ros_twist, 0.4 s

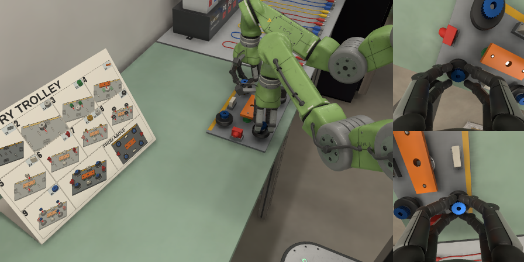R 524 -286 52, 0 0 -100, 100 -10 0, 2, tips 19 -10 145, 18 8 145, -18 6 145, -18 -8 145. L 403 -111 55, 0 0 -100, 38 -92 0, 22, tips 18 19 147, 18 -20 147, -18 -20 147, -18 19 147. Base. Camera 235 685 785, 31 -65 -69, -90 -44 0

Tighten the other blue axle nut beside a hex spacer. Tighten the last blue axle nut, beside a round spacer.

right_twist: {linear: {x: 0.001, y: 0.002, z: 0.000}, angular: {x: 0.01, y: 0.00, z: 2.24}}
right_gripper: {position: 0.021}
right_thumb: {thumb_x: 0.000, thumb_y: -0.003, thumb_z: -0.002}
right_index: {index_x: 0.000, index_y: 0.003, index_z: 0.000}
right_middle: {middle_x: 0.000, middle_y: 0.003, middle_z: 0.000}
right_ring: {ring_x: 0.000, ring_y: -0.004, ring_z: 0.001}
left_twist: {linear: {x: 0.000, y: 0.001, z: 0.000}, angular: {x: 0.00, y: 0.00, z: 2.23}}
left_gripper: {position: 0.019}
left_thumb: {thumb_x: 0.000, thumb_y: 0.000, thumb_z: 0.000}
left_index: {index_x: 0.000, index_y: 0.000, index_z: 0.000}
left_middle: {middle_x: 0.000, middle_y: 0.003, middle_z: 0.001}
left_ring: {ring_x: 0.000, ring_y: -0.003, ring_z: -0.001}
cmd_vel: {linear: {x: 0.000, y: 0.000}, angular: {z: 0.000}}
